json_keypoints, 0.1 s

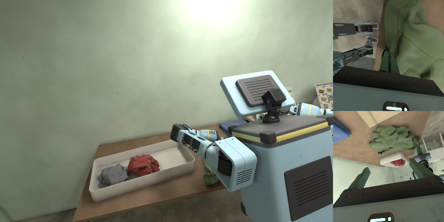R 398 -276 249, 22 75 -62, -96 28 0, 110. L 261 92 83, 0 0 -100, 99 -10 0, 3. Base. Camera -428 635 906, 89 -23 -40, -29 -95 -9
{"right": {"points": [371.6, -366.3, 323.2, 460.3, -293.8, 249.1, 335.3, -257.9, 248.7]}, "left": {"points": [261.3, 91.5, 202.8, 272.9, 90.7, 82.8, 250.1, 93.0, 82.7]}, "base": [0.0, 0.0, 0.000]}

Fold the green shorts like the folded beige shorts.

{"right": {"points": [371.7, -366.2, 322.8, 460.3, -293.7, 248.6, 335.4, -257.8, 248.3]}, "left": {"points": [270.8, 91.7, 235.8, 280.9, 91.1, 115.8, 260.5, 93.2, 115.8]}, "base": [-0.1, 0.0, 0.000]}
